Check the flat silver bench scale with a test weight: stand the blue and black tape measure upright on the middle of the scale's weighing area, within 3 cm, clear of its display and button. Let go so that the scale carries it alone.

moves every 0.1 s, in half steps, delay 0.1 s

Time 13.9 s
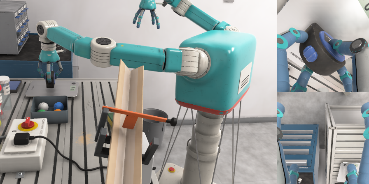C524 R518567614500600500445500416126t500427623i572500623m500572623r428500623e568545656 L414620543500600500598500520026t500521622i537500623m500481623r462500623e477576507

L502508498i471498489r529498490
L500504498i471498489r529498490
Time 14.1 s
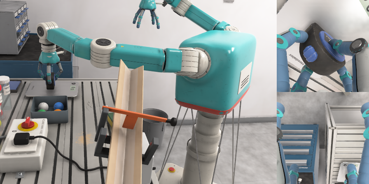C524 R518567614500600500445500416126t500427623i572500623m500572623r428500623e568545656 L415622543500600500598500520026t500521622i537500623m500481623r462500623e477577506

L502502498i471498489r529498490
L502500498i471498490r529498490
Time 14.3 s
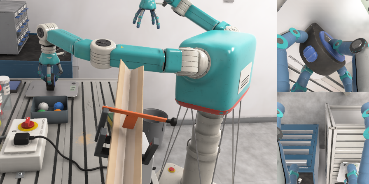C524 R518567614500600500445500416126t500427623i572500623m500572623r428500623e568545656 L414623543500600500598500520026t500521622i537500623m500481623r462500623e477577506

Li471498490m500527484r529498490
Li471498489r529498490
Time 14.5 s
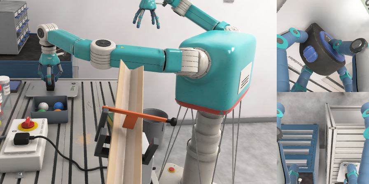C524 R518567614500600500445500416126t500427623i572500623m500572623r428500623e568545656 L415623543500600500598500520026t500521622i537500623m500481623r462500623e477577506

Li471498489r529498490
Li471498489r529498490
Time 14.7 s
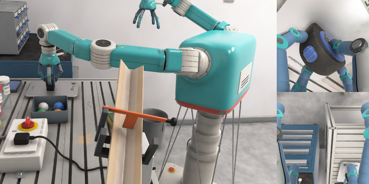C524 R518567614500600500445500416126t500427623i572500623m500572623r428500623e568545656 L415623543500600500598500520026t500521622i537500623m500481623r462500623e477577506

L502500498t500487494i477498493m500521489r523498494
Lt500495498i492499499m500508497r508499499
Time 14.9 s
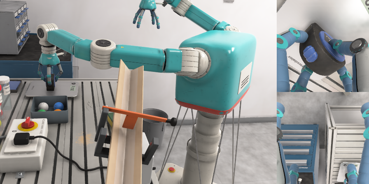C524 R518567614500600500445500416126t500427623i572500623m500572623r428500623e568545656 L415623543500600500598500520026t500521622i537500623m500481623r462500623e477577506

Lt500501500i501500500m500499500r499500500
Lt500502500i502500500m500498500r498500500
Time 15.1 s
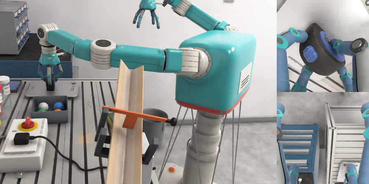C524 R519567614500600500445500416126t500427623i572500623m500572623r428500623e568546656 L415623543500600500598500520027t500521622i538500623m500480623r461500623e477577506

Lt500503500i503500500m500497500r497500500
Lt500504500i503500500m500496500r496500500
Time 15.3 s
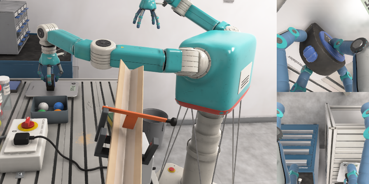C524 R518567614500600500445500416126t500427623i572500623m500572623r428500623e568546656 L415623543500600500598500520030t500523623i539500623m500479623r460500623e477577506

Lt500517500i512500500m500480499r489500500
Lt500524500i520500500m500473500r481500500
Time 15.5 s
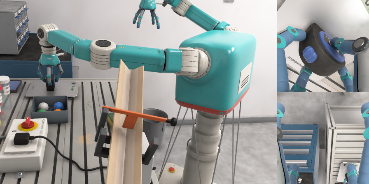C524 R518567614500600500445500416126t500427623i572500623m500572623r428500623e568546656 L415624543500600500598500520036t500526623i541500623m500476623r457500623e477577506

Lt500528500i525500500m500469500r476500500
Lt500523500i520500500m500475500r479500500
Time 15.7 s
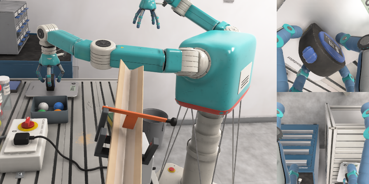C524 R518567614500600500445500416126t500427623i572500623m500572623r428500623e568546656 L415624543500600500598500520070t500543623i554500623m500459624r446500623e477577506

Li510500499r489500499
Li500500499r499500500
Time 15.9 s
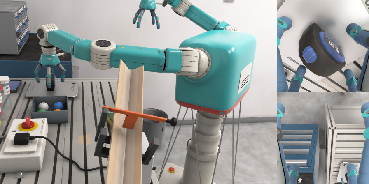C524 R518567614500600500445500416126t500427623i572500623m500572623r428500623e568545656 L415624543500600500598500520100t500557623i567500623m500443624r431500623e477577506

Li495500500r505500500
Li494500500r506500500
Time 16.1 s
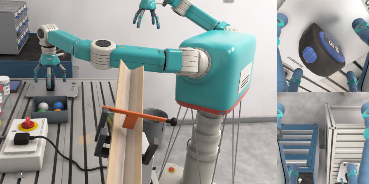C524 R518567614500600500445500416126t500427623i572500623m500572623r428500623e568545656 L415624543500600500598500520107t500560623i567500623m500440624r431500623e477577506

Lr506500500
hold
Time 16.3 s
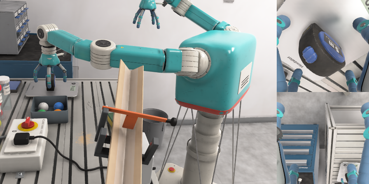C524 R518567614500600500445500416126t500427623i572500623m500572623r428500623e568545656 L415624543500600500598500520108t500561623i562500623m500439623r437500623e477577506

hold
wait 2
L500492500t500509500i509500500m500491500r491500500
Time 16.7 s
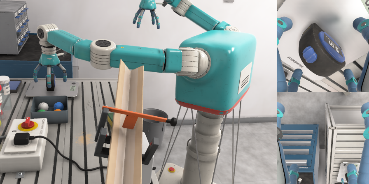C524 R518567614500600500445500416126t500427623i572500623m500572623r428500623e568545656 L415624543500600500598500520108t500561623i562500623m500439623r439500623e477577506

L500488500t500511500i511500500m500488500r489500500
L502478500t500509500
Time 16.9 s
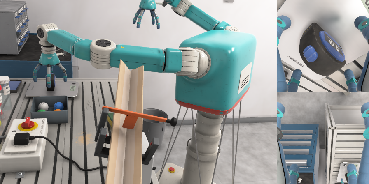C524 R518567614500600500445500416126t500427623i572500623m500572623r428500623e568545656 L414623543500600500598500520124t500569623i569500623m500431623r431500623e477577506

L502470500t500504500
L500460500r499500500
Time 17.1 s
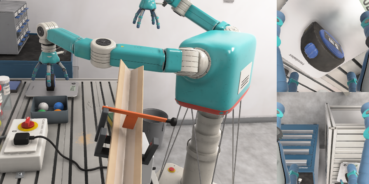C524 R518567614500600500445500416126t500427623i572500623m500572623r428500623e568546656 L415621543500600500598500520126t500572623i572500623m500427623r428500623e477576507

L498452500
L500444498
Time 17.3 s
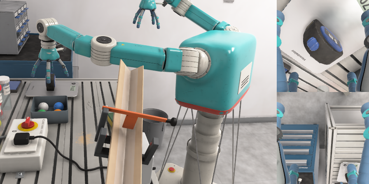C524 R518567614500600500445500416126t500427623i572500623m500572623r428500623e568545656 L414615543500600500598500520126t500573623i573500623m500427623r427500623e477573509

L502440498
L502434498
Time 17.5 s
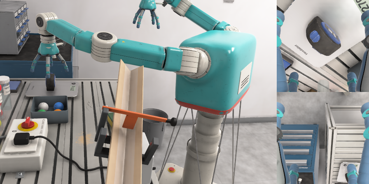C524 R518567614500600500445500416126t500427623i572500623m500572623r428500623e568545656 L414609543500600500598500520126t500573623i573500623m500427623r427500623e477569510

L504432499
L511428496
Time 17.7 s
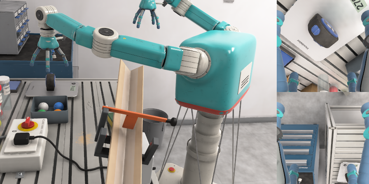C524 R518567614500600500445500416126t500427623i572500623m500572623r428500623e568545656 L414601543500600500598500520126t500573623i573500623m500427623r427500623e478565512

L522430493
L541442489
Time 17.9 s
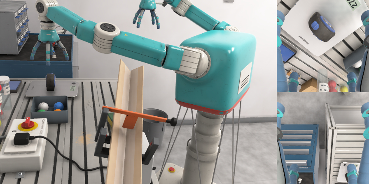C524 R518567614500600500445500416126t500427623i572500623m500572623r428500623e568545656 L416594543500600500598500520126t500573623i573500623m500427623r427500623e478562511

L560460487e504492415
L572476481e508490406
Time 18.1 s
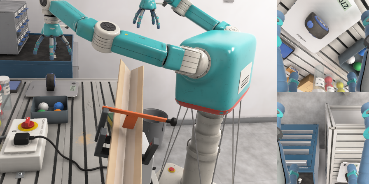C524 R518567614500600500445500416126t500427623i572500623m500572623r428500623e568545656 L423590541500600500598500520126t500573623i573500623m500427623r427500623e479561502

L576486480e518484408
L578494480e522482417
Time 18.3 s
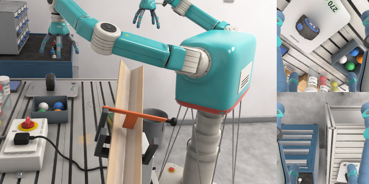C524 R519567614500600500445500416126t500427623i572500623m500572623r428500623e568545656 L431588539499600500598501520126t500573623i573500623m500427623r427500623e480559492

L580498481e522490427
L576500482e522496437
